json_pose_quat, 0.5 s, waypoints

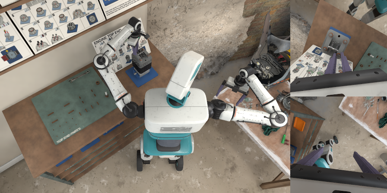R 196 -388 179, -18 10 -98, -50 -87 0, 128. L 516 220 267, 0 0 -100, -93 36 0, 18. Base. Camera -430 190 1465, 45 -2 -89, -1 -100 2
{"right": {"position": [0.196, -0.388, 0.179], "rotation": [0.026, -0.961, 0.257, 0.099], "gripper": 0.128}, "left": {"position": [0.516, 0.220, 0.267], "rotation": [0.001, 0.568, -0.823, 0.000], "gripper": 0.018}, "base": [0.000, 0.000, 0.000]}

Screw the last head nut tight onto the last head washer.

{"left": {"rotation": [0.001, 0.912, -0.410, -0.001]}}
